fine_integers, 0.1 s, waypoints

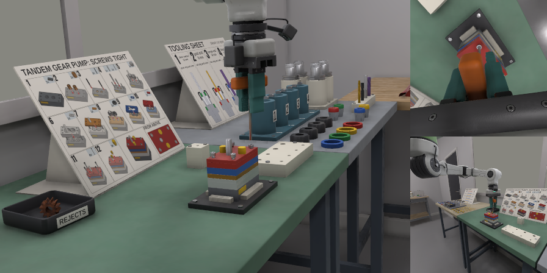R 618 -265 1009, 0 0 -100, -65 76 0, 21. Base. Camera 612 724 1169, 10 -97 -21, -99 -8 -6
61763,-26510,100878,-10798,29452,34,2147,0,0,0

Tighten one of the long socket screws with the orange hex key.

61785,-26507,99899,-10788,29457,40,0,-26,13,0
